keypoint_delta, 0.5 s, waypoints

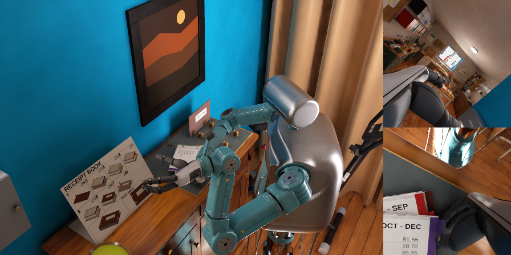R -43 1296 1373, -57 53 63, 28 85 -46, 22, tips 15 28 124, 21 65 125, 4 65 126. L -134 728 793, -97 0 24, 24 0 97, 96, tips 15 12 123, 21 -106 124, 4 -106 125. Base. Camera 1339, -2 59 81, 100 3 0

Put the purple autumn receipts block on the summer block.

R499484508503504498501496502t500500499m500500500 L500501499499499500499499500 B500499500
